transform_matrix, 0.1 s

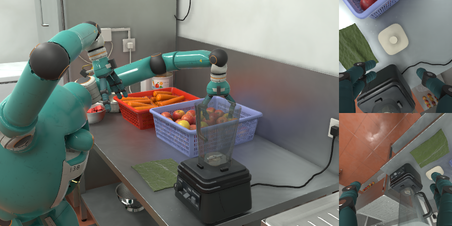R 305 -16 403, 34 2 -94, -9 100 -1, 126, tips 0 -75 146, 12 74 147, -12 74 147. L 604 312 272, 4 6 -100, 98 20 5, 75, tips 0 48 145, 12 -44 147, -12 -44 147. Camera 808 -1121 782, -26 91 -33, 96 28 1
right matrix: -0.937 -0.092 0.336 0.305 -0.089 0.996 0.024 -0.016 -0.337 -0.007 -0.942 0.403; gripper: 0.126; thumb: 0.000 -0.075 0.146; index: 0.012 0.074 0.147; middle: -0.012 0.074 0.147
left matrix: -0.201 0.979 0.039 0.604 0.978 0.199 0.064 0.312 0.055 0.051 -0.997 0.272; gripper: 0.075; thumb: 0.000 0.048 0.145; index: 0.012 -0.044 0.147; middle: -0.012 -0.044 0.147

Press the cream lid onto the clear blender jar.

left matrix: -0.122 0.992 0.025 0.601 0.985 0.118 0.124 0.329 0.120 0.040 -0.992 0.222; gripper: 0.071; thumb: 0.000 0.047 0.145; index: 0.012 -0.043 0.147; middle: -0.012 -0.043 0.147
